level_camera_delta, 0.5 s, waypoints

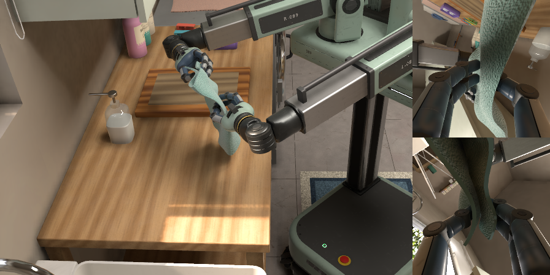R -82 776 1255, 38 -15 -91, 79 -45 40, 4, tips 0 -13 146, 12 8 148, -12 8 148. L -32 842 1195, -37 20 91, -84 34 -42, 3, tips 0 12 146, 12 -9 148, -12 -8 148. Camera 1051, -6 62 78, 100 9 0

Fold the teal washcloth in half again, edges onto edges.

R447519471501500496496t500512495i500489496m500490496 L450518472501499497497t500488495i500511496m500510496
